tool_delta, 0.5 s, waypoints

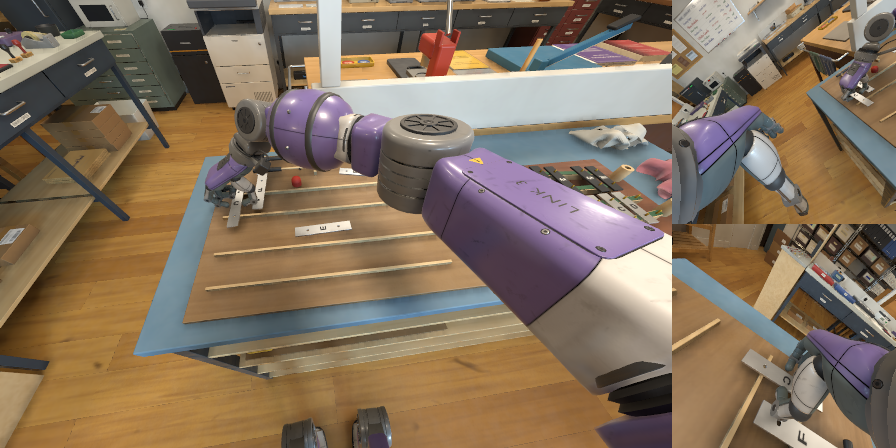R -237 397 364, -1 100 1, -99 -1 -13, 16, tips 17 25 107, 17 68 108, 6 43 74, -10 40 66. L -475 148 115, 0 100 0, 14 0 -99, 96, tips 15 12 123, 21 -106 124, 4 -106 125, -13 -107 122. Base. Head -8 52. Camera 410, 0 79 62, 100 0 0

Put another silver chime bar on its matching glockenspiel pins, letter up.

R500500500500500500492t500504500i501493499m500500499r500500500 L500500501 B500500500
